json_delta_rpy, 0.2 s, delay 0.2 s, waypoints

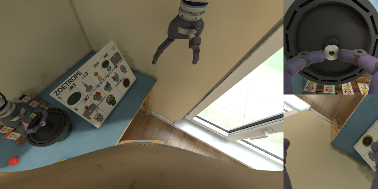R 392 -118 1103, 0 0 -100, 0 100 0, 126, tips 0 -74 146, 0 74 147. L 232 464 869, -4 -12 -99, -95 31 0, 16, tips 0 18 130, 0 -15 130. Base. Camera 85 2 1389, 50 0 -86, 0 -100 0

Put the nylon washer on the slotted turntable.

{"right": {"position": {"x": 0.0, "y": -0.2, "z": 0.0}, "rotation": {"roll": 0.1, "pitch": -0.1, "yaw": 0.0}}, "left": {"position": {"x": 0.1, "y": -0.2, "z": -9.7}, "rotation": {"roll": 0.1, "pitch": 0.2, "yaw": -0.8}, "grip": 0.02, "thumb": {"thumb_x": 0.0, "thumb_y": -2.7, "thumb_z": -1.1}, "index": {"index_x": 0.0, "index_y": 4.0, "index_z": -1.7}}, "base": {"forward": 0.1, "left": 0.0, "turn_left": 0.0}}
